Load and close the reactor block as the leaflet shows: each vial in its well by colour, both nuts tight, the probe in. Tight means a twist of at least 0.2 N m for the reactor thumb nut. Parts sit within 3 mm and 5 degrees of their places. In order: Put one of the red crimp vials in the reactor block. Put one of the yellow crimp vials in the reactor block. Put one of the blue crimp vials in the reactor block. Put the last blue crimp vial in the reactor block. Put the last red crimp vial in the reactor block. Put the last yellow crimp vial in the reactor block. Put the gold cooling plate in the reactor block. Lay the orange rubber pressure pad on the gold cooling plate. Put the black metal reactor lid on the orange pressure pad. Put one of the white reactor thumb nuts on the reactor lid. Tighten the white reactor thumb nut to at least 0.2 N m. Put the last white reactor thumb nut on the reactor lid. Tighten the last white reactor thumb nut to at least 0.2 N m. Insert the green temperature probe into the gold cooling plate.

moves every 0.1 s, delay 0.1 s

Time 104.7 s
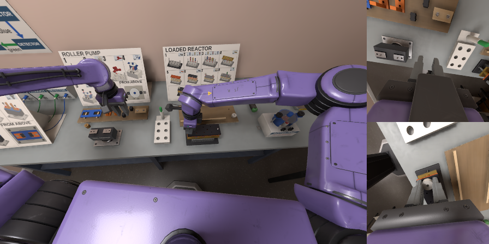C558 R510631318500600500530500595025e586549297 L434617332500600500600500507025e386532270 E505559

R499500500500573499500
R500501500500573499500
R500501501500573500500
R500501501500573500500
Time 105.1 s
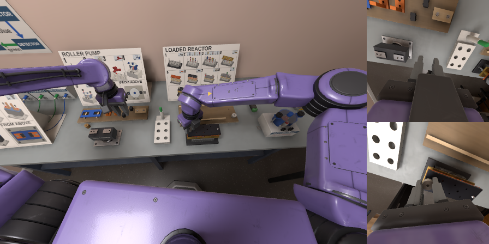C558 R510631318500600499593500538025e587552298 L434617332500600500600500507025e386532270 E505559

R500501501500573499500
R500501501500573499500
R500501501500573499500
R500501501500573499500
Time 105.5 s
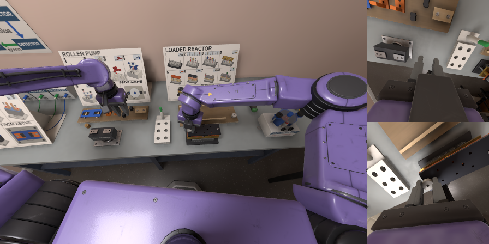C558 R510631319500600499588500453025e588555298 L434617332500600500600500507025e386532270 E505559

R500501501500573499500
R500501500500573500500
R500501500500571500500
R500501500500560500500
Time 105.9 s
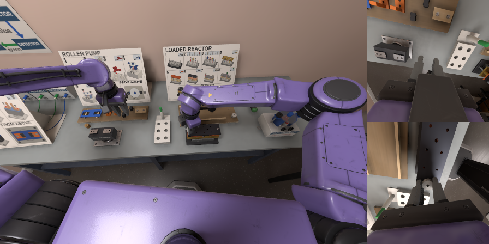C558 R510631319500600500521500402025e589558298 L434617332500600500600500507025e386532270 E505559

R500501500500547500500
R500501500500528500500
hold
hold
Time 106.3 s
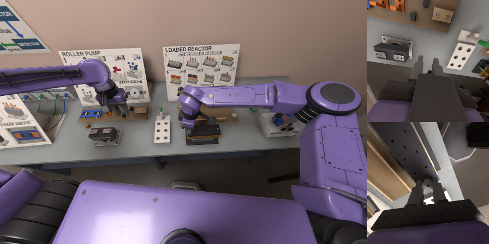C558 R510631319500600500471500404025e590560299 L434617332500600500600500507025e386532270 E505559

hold
R500501500500500500511
hold
R500500500
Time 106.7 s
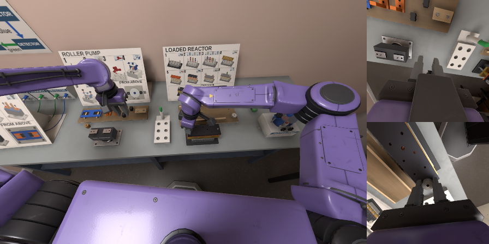C559 R510631318500600500468500405036e590560299 L434617332500600500600500507025e386532270 E505559

hold
R500499500500498500500
R500500500500488500500
R500500500500474500500
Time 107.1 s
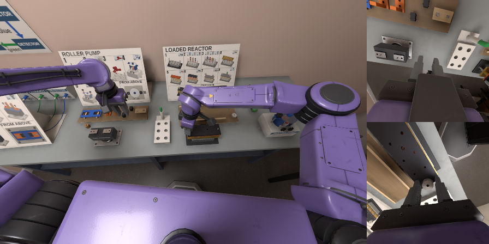C559 R510631319500600500471500404036e590560299 L434617332500600500600500507025e386532270 E505559

R500500500500455500500
R501500500500440500500
R500500500500431500500
R500500499500428500500
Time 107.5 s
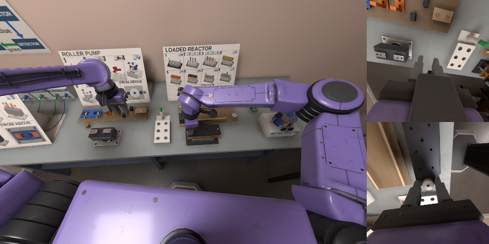C559 R510632319500600499533499405036e589557298 L434617332500600500600500507025e386532270 E505559

R500499500500427500500
R500499500500427500500
R500500500500427501500
R500500500499427501500
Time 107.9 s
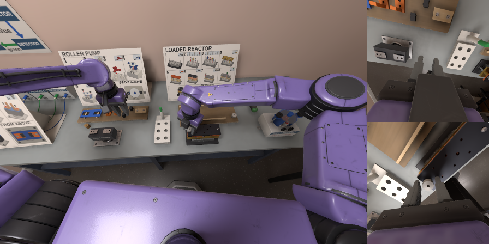C559 R510631319500600500593500464036e588554298 L434617332500600500600500507025e386532270 E505559

R501500500500427500500
R500500500500427500500
R500500499500427500500
R500500500500428501500
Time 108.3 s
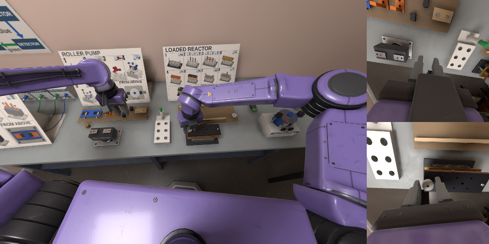C559 R510631318501600500587500549036e586551298 L434617332500600500600500507025e386532270 E505559

R500500500500428501500
R500500500500427501500
R500499500500427500500
R500499500500427500500
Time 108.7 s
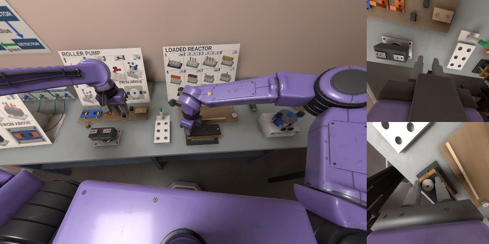C559 R510631318500600500519500598036e586549297 L434617332500600500600500507025e386532270 E505559

R500500500500427500500
R500500500499427500500
R500500500499427500500
R501500500500428500500
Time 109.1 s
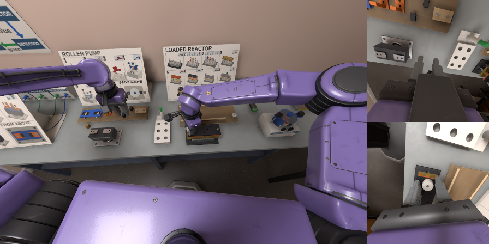C559 R510631319500600500446500584036e585547297 L434617332500600500600500507025e386532270 E505559

R501500500500427501500
R500500499500427501500
R500499500499427500500
R500500500500429500500
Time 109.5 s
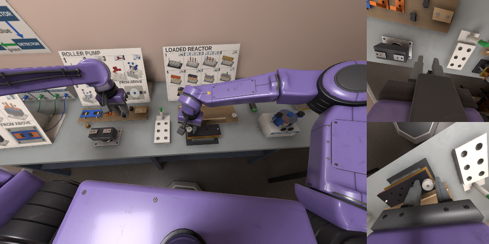C559 R510631318500600500401500513036e585546296 L434617332500600500600500507025e386532270 E505559

R500500500500439500500
R500500500500453500483
R500500500500472500500
hold
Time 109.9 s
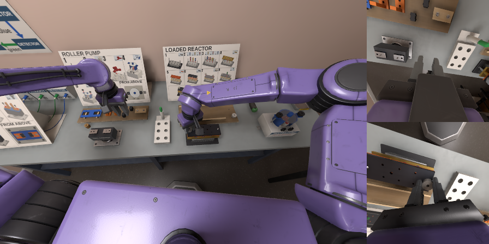C559 R510631318500600500418500443025e584545296 L434617332500600500600500507025e386532270 E505559

hold
hold
hold
R500500500500512500500
R500500500500526500500
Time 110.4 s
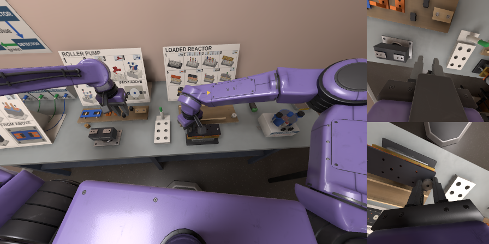C559 R510631319500600500418500443025e584545296 L434617332500600500600500507025e386532270 E505559

R500500500500546500500
R500500500500560500500
R500500500500570500500
R500500500500573500500
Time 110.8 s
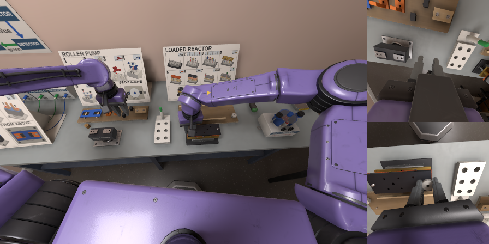C559 R510631319500600500400500503025e585546296 L434617332500600500600500507025e386532270 E505559

R500500500500573499500
R500500500500573499500
R500500500500573499500
R500500500500573500500
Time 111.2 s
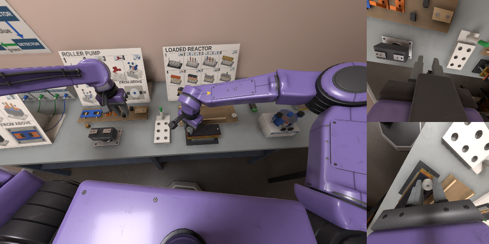C558 R510631319500600500430500571025e585547297 L434617332500600500600500507025e386532270 E505559

R500500500500573500500
R500500500500573500500
R500500500500573499500e500502501
R500500500500572499500
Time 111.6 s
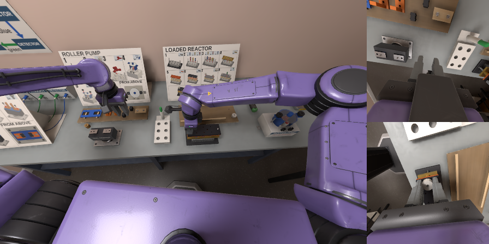C558 R510632318500600499510501600025e586549297 L434617332500600500600500507025e386532270 E505559

R500500500500572499500
R500500500500573500500
R500500500500573500500
R500500501500573499500
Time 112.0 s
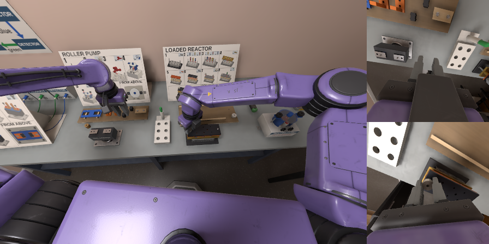C559 R510632318500600499588501548025e587551297 L434617332500600500600500507025e386532270 E505559

R500500501500573499500
R500500501500573499500
R500500501501573499500
R500500501500573499500
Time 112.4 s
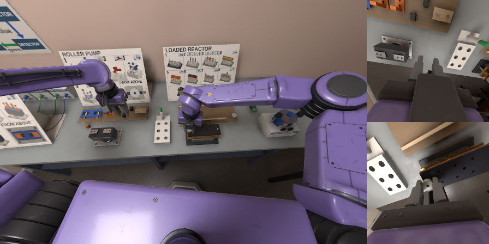C558 R510632319500600499597500474025e588553298 L434617332500600500600500507025e386532271 E505559

R500500501500573499500
R500500500500573499500
R500500500500573499500
R500500500500571499500
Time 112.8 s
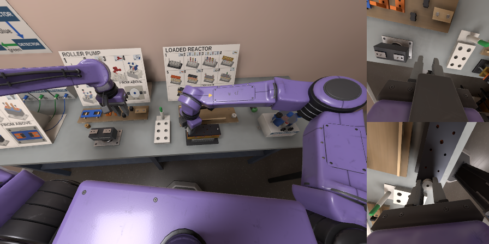C558 R510632318500600500532500405025e589557298 L434617332500600500600500507025e386532270 E505559

R500500500500561500500
R500500500500547500500
R500500500500528500500
R500500500500513500500
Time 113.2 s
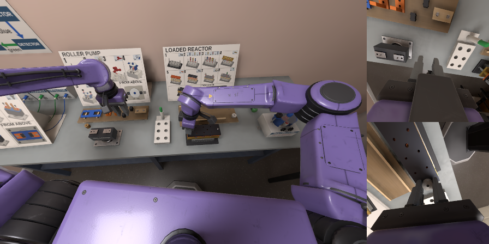C559 R510632318500600499471500404025e589560299 L434617332500600500600500507025e386532270 E505559

hold
hold
hold
R500500500500500500511
hold
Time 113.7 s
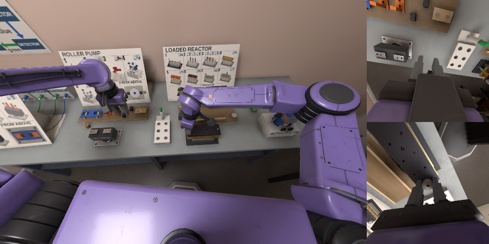C559 R510632318500600499468500405025e589560299 L434617332500600500600500507025e386532270 E505559

hold
hold
R500500500500493500500
R500500500500482500500
R500500500500465500500
